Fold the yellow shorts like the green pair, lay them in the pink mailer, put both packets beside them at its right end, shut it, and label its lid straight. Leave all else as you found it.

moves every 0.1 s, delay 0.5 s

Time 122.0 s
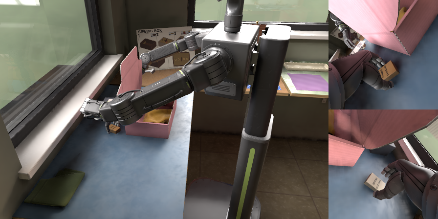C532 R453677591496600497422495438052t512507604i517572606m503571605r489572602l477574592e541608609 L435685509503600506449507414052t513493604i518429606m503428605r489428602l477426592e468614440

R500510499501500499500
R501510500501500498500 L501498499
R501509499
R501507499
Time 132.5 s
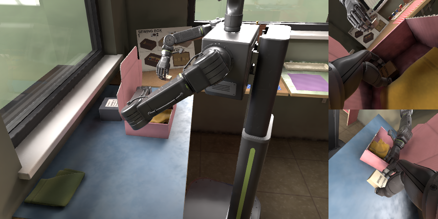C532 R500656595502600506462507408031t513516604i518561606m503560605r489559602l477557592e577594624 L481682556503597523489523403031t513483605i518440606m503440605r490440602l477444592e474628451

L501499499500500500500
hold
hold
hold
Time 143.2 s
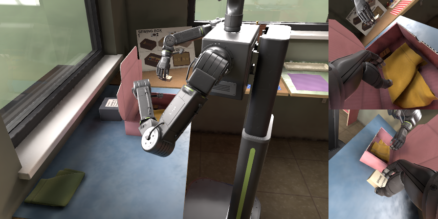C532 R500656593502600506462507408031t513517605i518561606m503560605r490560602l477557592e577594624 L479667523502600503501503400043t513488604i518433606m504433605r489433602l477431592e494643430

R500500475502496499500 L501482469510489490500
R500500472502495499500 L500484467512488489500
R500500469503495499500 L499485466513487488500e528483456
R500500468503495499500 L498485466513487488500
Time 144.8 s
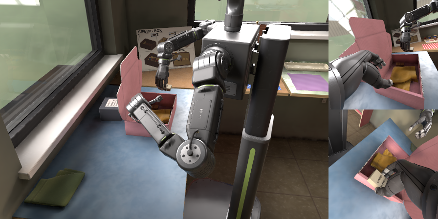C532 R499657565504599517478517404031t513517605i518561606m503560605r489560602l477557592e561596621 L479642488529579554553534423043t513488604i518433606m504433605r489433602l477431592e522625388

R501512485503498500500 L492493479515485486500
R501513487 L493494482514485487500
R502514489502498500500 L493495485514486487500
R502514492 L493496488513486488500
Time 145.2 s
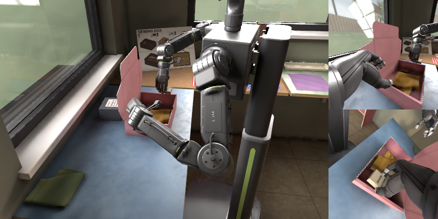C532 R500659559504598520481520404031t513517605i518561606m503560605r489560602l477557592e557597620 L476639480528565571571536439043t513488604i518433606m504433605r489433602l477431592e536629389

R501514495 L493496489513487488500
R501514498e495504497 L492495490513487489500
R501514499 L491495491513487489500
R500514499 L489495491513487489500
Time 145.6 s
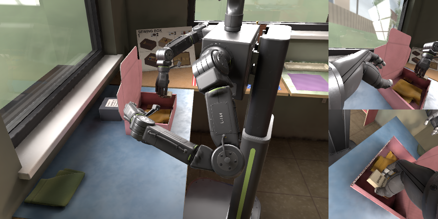C532 R500663555504597523483523404031t513517605i518561606m503560605r489560602l477557592e552600617 L473637474524548584584533457043t513488604i518433606m504433605r489433602l477431592e546632392

R501515499 L487496492512488489500
R501515500 L486497493511488489500
R501514500 L487498495511489490500
R502512500 L488498497510490491500
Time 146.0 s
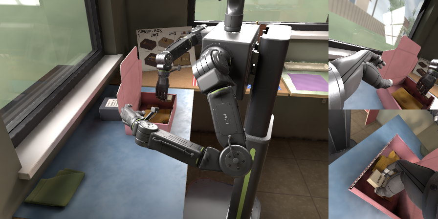C532 R500668553504597524484524404031t513517605i518561606m503560605r489560602l477557592e550602616 L470635470517533593593526474043t513488604i518433606m504433605r489433602l477431592e552634395

R501510500 L489499498509490492500
R501509500 L489498498508491492500
R500509499 L490499498508492493500
R500508499 L492499498507493494500
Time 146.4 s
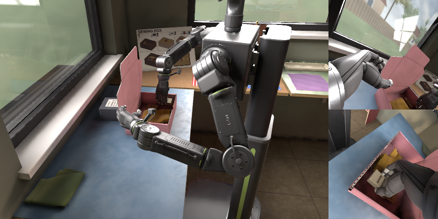C532 R500672553504597524484524404031t513517605i518561606m503560605r489560602l477557592e550603615 L465634468507519598598517490043t513488604i518433606m504433605r489433602l477431592e554636397

R500507500 L493499499506494495500
R501506500 L494499499505495496500
R501505500 L496499500504496497500
Ri499491498m500496500r501498499l500499500 L497500501503497497500
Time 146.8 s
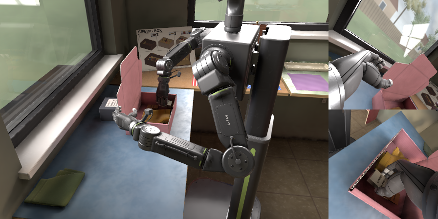C532 R500676553504597524484524404031t513517605i518561606m503560605r489560602l477557592e550605615 L461633467498509600600508501043t513488604i518433606m504433605r489433602l477431592e555637398

R501502500
hold
L501499500
hold
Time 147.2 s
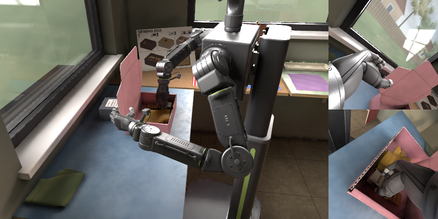C532 R500678553504597524484524404031t513517605i518561606m503560605r489560602l477557592e549607614 L458633467492503600600502508043t513488604i518433606m504433605r489433602l477431592e554637398

hold
hold
hold
hold
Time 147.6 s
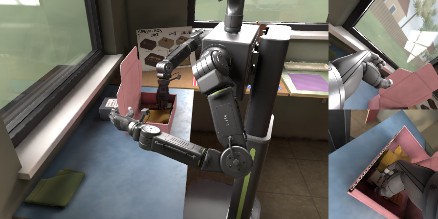C532 R500679553504597524484524404031t513516605i517561606m503560605r490559602l477556592e549607614 L458633467490501600600500510043t513488604i518433606m504433605r489433602l477431592e554637397

L501499501
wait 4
R501501500
R502504501
R502506501
R501508501
R501508500
R501507499
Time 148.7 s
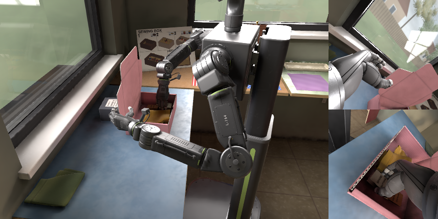C532 R500679553504597524484524404031t513516605i517561606m503560605r490559602l477556592e549607614 L458632468490501600600500510043t513488604i518433606m504433605r489433602l477431592e554637397

R501505500
R501504500
R501504500
R500504500
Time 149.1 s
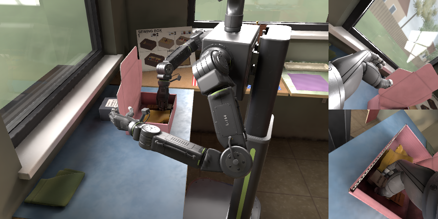C532 R500681553504597524484524404031t513516605i517561606m503560605r490559602l477556592e549608614 L458632468490501600600500510043t513488604i518433606m504433605r489433602l477431592e554637397

R501504500
R501499500
hold
hold
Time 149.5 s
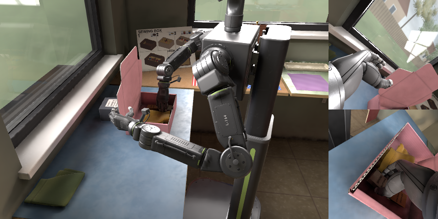C532 R500683553504597524484524404031t513516605i517560605m503560605r490559602l477556592e549609613 L458632468490501600600500510043t513488604i518433606m504433605r489433602l477431592e554637397

hold
hold
hold
Rt501513498i500493499r499500500
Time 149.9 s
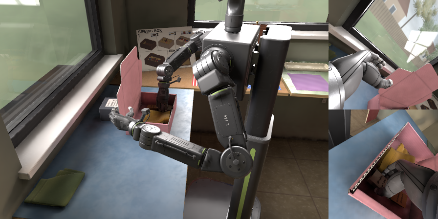C532 R500683553504597524484524404031t513516605i517560605m503559605r490558602l477556592e549609613 L458632467490501600600500510043t513488604i518433606m504433605r489433602l477431592e554637397

Rt500507499i500498500m500501500r500503500l499505500
Rt500500499i500504500m500505500r500506500l500510500
Rt500497500i500505500m500506500r500507500l500511500
Ri501505500m500505500
Rm500504500
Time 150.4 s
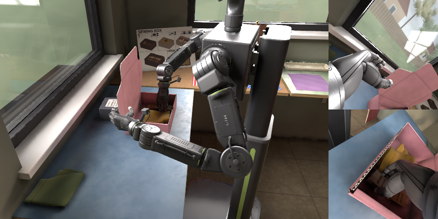C532 R500683553504597524484524404031t513516605i517560605m503559605r490559602l477556592e549609613 L458632468490501600600500510043t513488604i518433606m504433605r489433602l477431592e554637397

Ri501504500
Rm501502500
hold
Ri500503500
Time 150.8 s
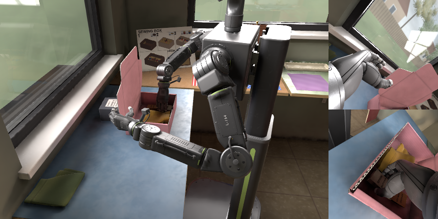C532 R500683553504597524484524404037t513514604i517563605m503564605r490565602l477566592e549609613 L458632468490501600600500510043t513488604i518433606m504433605r489433602l477431592e554637397

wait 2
R500500499
hold
R499498498i499502500m499500500
R500496498
R500493498
R501490499i500499500m500499500
R501488499
R500487499
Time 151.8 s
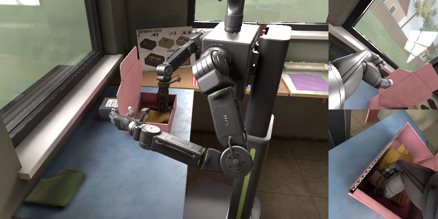C532 R500683553504597524484524404041t513513605i518566605m504567605r489566602l477568592e549609613 L458632468490501600600500510043t513488604i518433606m504433605r489433602l477431592e554637397

R500485499
R500484499
R501482500
R502479501500501500500
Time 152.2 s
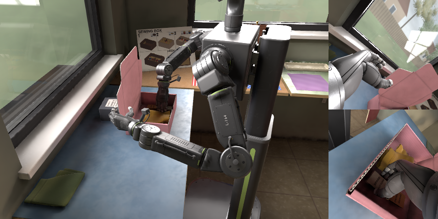C532 R499681553504597524484524404041t513513605i517567605m503566605r489566602l477568592e549609613 L458632468490501600600500510043t513488604i518433606m504433605r489433602l477431592e554637397

R502474503499502499500
R502470505498503499500
R502469505496503498500
R502469506495504498500
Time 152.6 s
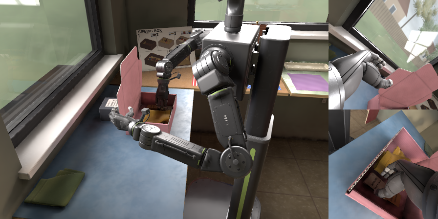C532 R499677552504597524484524404041t513513605i517566605m503566605r489566602l477568592e549607614 L458632468490501600600500510043t513488604i518433606m504433605r489433602l477431592e554637397

R501472508493506497500
R501474512492508497500
R500477516490510496500
R499479519488511495500
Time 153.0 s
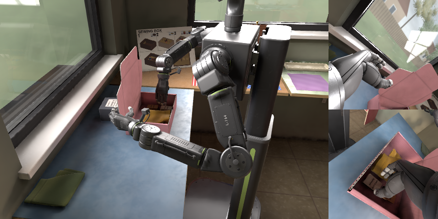C532 R500670553505597523483523404041t513513605i517566605m503566605r489566602l477568592e550603616 L458632468490501600600500510043t513488604i518433606m504433605r489433602l477431592e554637397

R498482520487512495500
R497483521485514494500
R497484522484515494500
R498485523483516494500
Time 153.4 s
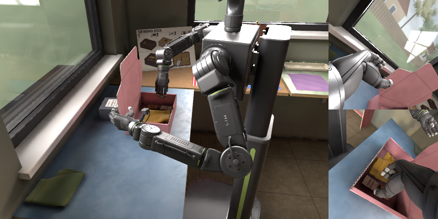C532 R500661555508598516478518404041t513513605i517566605m503566605r489566602l477568592e554600618 L458632468490501600600500510043t513488604i518433606m504433605r489433602l477431592e554637397

R499486523483515494500e521497505
R499486522484515494500
R499487522484515494500
R498487522485515494500
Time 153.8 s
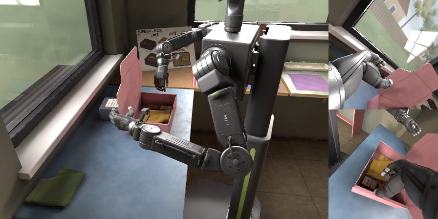C532 R499654561515599501466506406041t513513605i517566605m503566605r489566602l477568592e561599621 L458632468490501600600500510043t513488604i518433606m504433605r489433602l477431592e554637397

R498489521484514494500
R498489520484514494500
R498490520483515494500
R499491521483516493500
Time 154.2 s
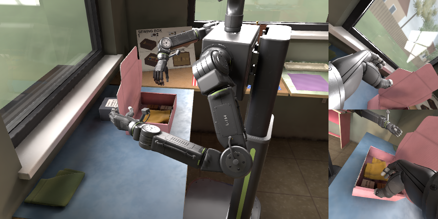C532 R499650567520596480451492413041t513513605i517566605m503566605r489566602l477568592e568598622 L458632468490501600600500510043t513488604i518433606m504433605r489433602l477431592e554637397

R498491521483516493500
R498492521483517493500
R497492521482517493500
R497493521482517493500
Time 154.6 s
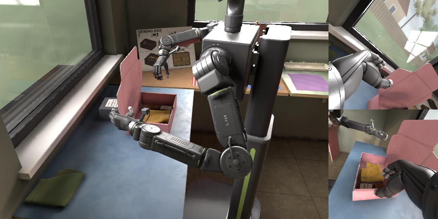C532 R498646573522589461437482424041t513513605i517566605m503566605r489566602l477568592e572598623 L458632468490501600600500510043t513488604i518433606m504433605r489433602l477431592e553637397

R497493521482517493500
R496493520482517493500
R496494518482517493500e511509498
R496494516483516493500
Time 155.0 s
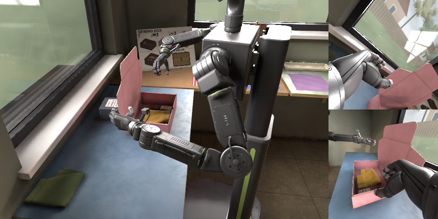C532 R497643579519579441424475440041t513513605i517566605m503566605r489566602l477568592e577599623 L458632468490501600600500510043t513488604i518433606m504433605r489433602l477431592e553637397

R495494515483516494500e511512496
R494494514484515494500
R494495513484515494500e509514496
R493496513484515494500
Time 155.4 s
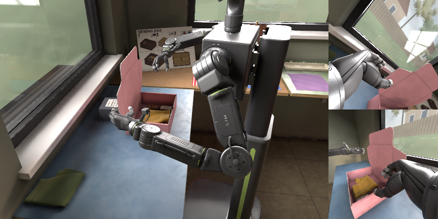C532 R496640586513564424412471461041t513513605i517566605m503566605r489566602l477568592e580601623 L458632468490501600600500510043t513488604i518433606m504433605r489433602l477431592e553637397

R492495512484514494500
R490495511484514495500
R489495510485514495500
R489496510485514495500
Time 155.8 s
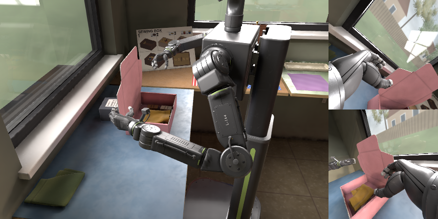C532 R493637590502548412405473482041t513513605i517566605m503566605r489566602l477568592e583604622 L458632468490501600600500510043t513488604i518433606m504433605r489433602l477431592e554637397

R489496510486514494500
R489496509486513495500
R489496507487512495500
R490496506488511496500
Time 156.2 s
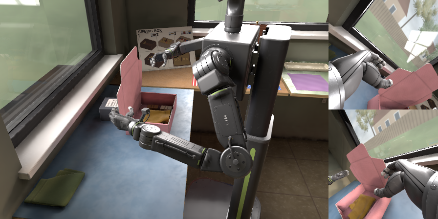C532 R490636594491533406403478502041t513513605i517566605m503566605r489566602l477568592e586608620 L458632468490501600600500510043t513488604i518433606m504433605r489433602l477431592e553637397

R491497505489510496500
R492498504490509496500
R493498504492508497500
R494498503493507497500
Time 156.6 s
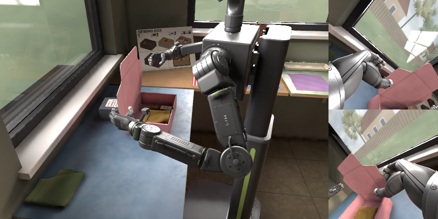C532 R486634597478519404403485519041t513513605i517566605m503566605r489566602l477568592e588614618 L458632468490501600600500510043t513488604i518433606m504433605r489433602l477431592e553637397

R495498502494506498500
R495499501494506498500e502509495
R496499501
R498499500497503499500e501508495
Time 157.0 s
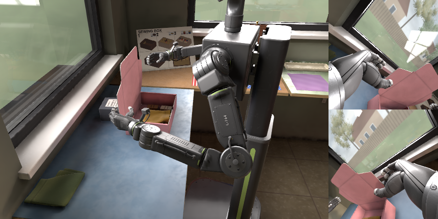C532 R482633600468508406405493531041t513513605i517566605m503566605r489566602l477568592e588617617 L458632468490501600600500510043t513488604i518433606m504433605r489433602l477431592e553637397

R499499500498502499500
hold
hold
hold
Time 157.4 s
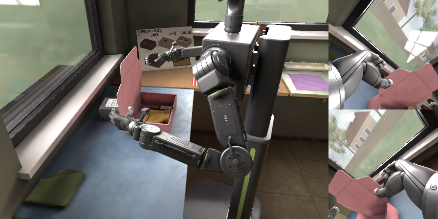C532 R480632601462502408408498538041t513513605i517566605m503566605r489566602l477568592e589619615 L458632468490501600600500510043t513488604i518433606m504433605r489433602l477431592e553637397

hold
hold
L499499500 B499499501
R500499500 L498499500 B498498502
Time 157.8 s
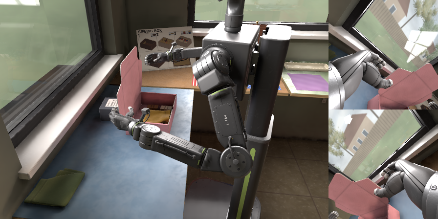C532 R479632601459500409409500541041t513513605i517566605m503566605r489566602l477568592e589621614 L458632468490501600600500510043t513488604i518433606m504433605r489433602l477431592e554637397

R500499501500501500500 L496499501500501500500 B497498503
R499499502 L494500502 B496497504
R497499501 L492500503500501500500 B495496505
R497499502500502500500 L490500503500501500500 B494496505
R497499502 L489499504500502500500 B493495506
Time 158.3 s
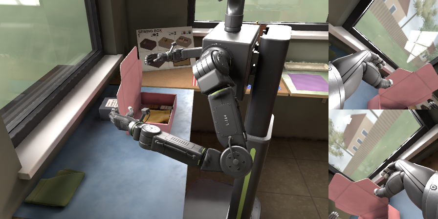C532 R479632601459500409409501541041t513513605i517566605m503566605r489566602l477568592e589621614 L458632468490501599599500510043t513488604i518433606m504433605r489433602l477431592e554637397

R496499502500502500500 L487499504 B492494507
R496499503500502501500 L486500505500502500500 B491493508
R495500504500503501500 L484500506500502500500 B490493509
R494499504 L482499506500503500500 B490492510
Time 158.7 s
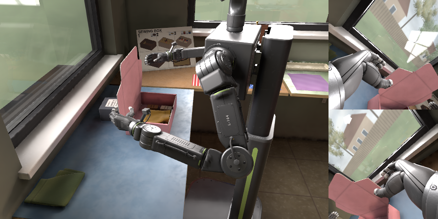C532 R479632601460500409409501540041t513513605i517566605m503566605r489566602l477568592e589621615 L458632467490501599599500510043t513488604i518433606m504433605r489433602l477431592e554637397

R494499504500503500500 L481499506500503500500 B489492510
R493499505500503500500 L479499506500503500500 B488492510
R494500505500503500500 L479499507 B488491511
R494499505500503500500 L478499507500503500500 B488490512
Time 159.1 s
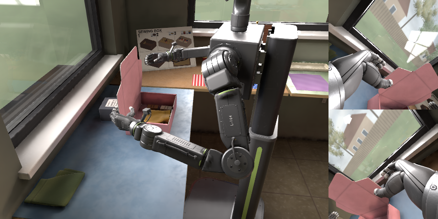C532 R480632601459500409409501541041t513513605i517566605m503566605r489566602l477568592e590622616 L459632467490501599599500510043t513488604i518433606m504433605r489433602l477431592e555638397

R493500506500503500500 L477500508499503500500 B487490512
R492500506500504500500 L476500508499503500500 B487490512
R492499505500504500500 L476500508500503500500 B487490512
R492499505500504500500 L475499508500503500500e469500505 B486490513
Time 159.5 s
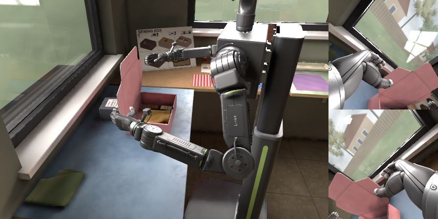C532 R480632600459500409409500541041t513513605i517566605m503566605r489566602l477568592e591623617 L459632467490500600600500510043t513488604i518433606m504433605r489433602l477431592e555639398

R492499506500504500500 L475499509500503500500 B486490513
R493499506500504500500 L475499508500503500500 B486490513
R493499506500504500500 L475499508500503500500 B487490512
R492499506500503500500 L475499508499503500500 B487490512
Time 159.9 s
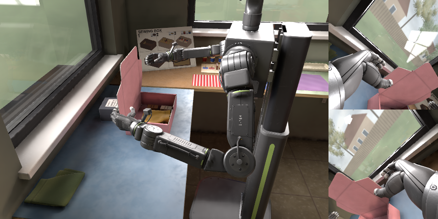C532 R480632601460500409409500540041t513513605i517566605m503566605r489566602l477568592e591623619 L459632467490501599599500510043t513488604i518433606m504433605r489433602l477431592e556640400

R492499505500503500500 L476499509499503500500 B487490512
R493499505500503500500 L477499508499503500500 B487490512
R494499505500504500500 L478499508500503500500 B487491512
R493499506 L478500508500503500500 B488491511
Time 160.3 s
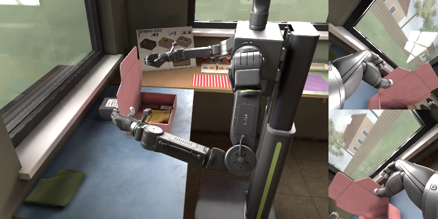C532 R480632600459500409409501541041t513513605i517566605m503566605r489566602l477568592e592624621 L459632467490500600600500510043t513488604i518433606m504433605r489433602l477431592e558641403

R493499505500503500500 L479499507 B489491510
R493500505500503500500 L480499507500502500500 B490492510
R494500504500503500500 L481499507500502500500 B490493509
R495499503500503500500 L483499505500502500500 B491493508
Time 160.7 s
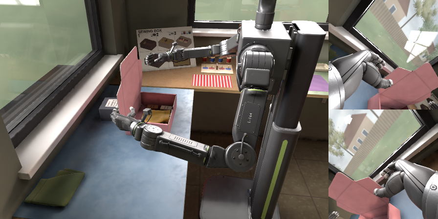C532 R480632600460500408408501540041t513513605i517566605m503566605r489566602l477568592e592624622 L459632467490501600600500510043t513488604i518433606m504433605r489433602l477431592e559641407

R496498503 L485499505500502500500 B491494508
R496499503500502500500 L486499505 B492494507
R497499503501502500500 L487499504500502500500 B493495506
R497500503 L489500504 B495496505
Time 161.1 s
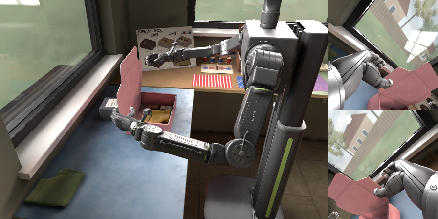C532 R480632601459500409409501541041t513513605i517566605m503566605r489566602l477568592e593625624 L459632467490500600600500510043t513488604i518433606m504433605r489433602l477431592e560641412

R497500502500502500500 L491500503 B496497505
L493500502 B496497504
R499499500 L495499501
B498499501
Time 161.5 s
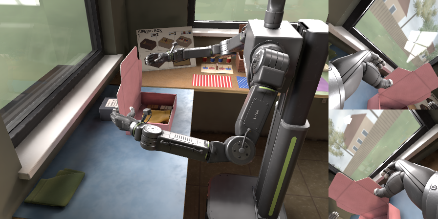C532 R480632600459500409409501541041t513513605i517566605m503566605r489566602l477568592e593625625 L459632467490500600600500510043t513488604i518433606m504433605r489433602l477431592e560641416

hold
L500500500500501500500
R501499500
hold
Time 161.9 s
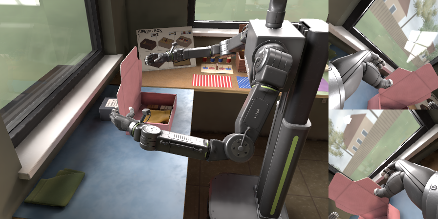C532 R480632600459500409409501541041t513513605i517566605m503566605r489566602l477568592e593625625 L458633467490500600600500510043t513488604i518433606m504433605r489433602l477431592e560641418

hold
L501499500
R499499498 L499499501
R495499497 L496499503
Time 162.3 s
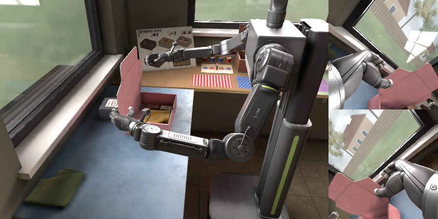C532 R480632600459500409409501541041t513513605i517566605m503566605r489566602l477568592e593625625 L458632467490500600600500510043t513488604i518433606m504433605r489433602l477431592e560641419

R490499495e489507492 L493498507500499500500
R487499493500501500500 L490498511
R485499491e485511486 L488498514500498500500
R484499489500502501500 L487498516
R484499487500503501500e484511485 L488498518500497501500
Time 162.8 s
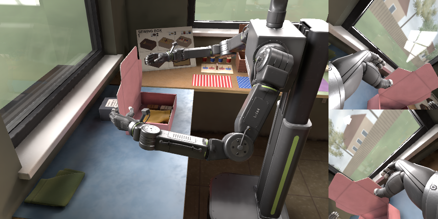C532 R480632600459500409409501541041t513513605i517566605m503566605r489566602l477568592e593625625 L458632468491500600600500509043t513488604i518433606m504433605r489433602l477431592e559640419

R484499486 L490499519
R486499485500503500500 L492498520500496501500
R488498483501504500500 L495498521500496500500
R490498480501504500500 L497498522500496500500
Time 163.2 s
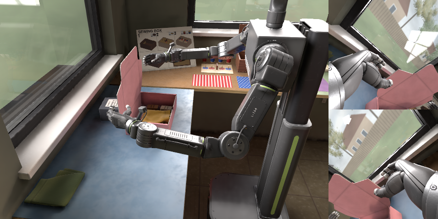C532 R475632598458500409409501542041t513513605i517566605m503566605r489566602l477568592e590627623 L454632471490500599599500510043t513488604i518433606m504433605r489433602l477431592e557640421

R492498478500505500500 L499499523500495500500
R494498478500505500500 L500500522500495500500
R495499479500505500500 L501499521500495500500
R496499484500504501500 L502499517500496500500
